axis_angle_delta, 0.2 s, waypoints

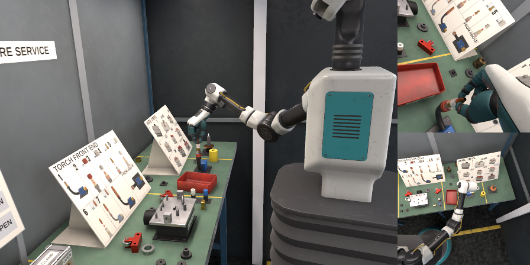R 549 -431 181, -1 -1 -100, 73 69 -1, 0, tips 14 37 124, 17 58 126, 7 44 71, -10 40 63, -21 39 57. Base. Camera 40 829 600, 36 -89 -27, -93 -36 -4

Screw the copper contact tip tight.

position: -0.1 0.1 0.0; rotation: 0.02 -0.02 -1.00 25.5; thumb: 0.3 1.5 -0.5; index: 0.2 -1.5 -0.6; middle: 0.0 0.0 -0.2; ring: 0.0 0.0 -0.2; little: 0.1 0.1 -0.2
base: 0.0 0.0 0.0
